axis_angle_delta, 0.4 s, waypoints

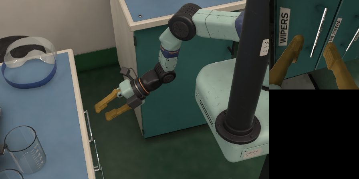R 266 391 98, 0 87 -49, 0 -49 -87, 38. Camera -449 408 889, 70 -11 -71, -23 -97 -7

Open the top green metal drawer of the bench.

position: -0.1 1.1 -1.6; rotation: 1.00 -0.06 -0.01 3.6
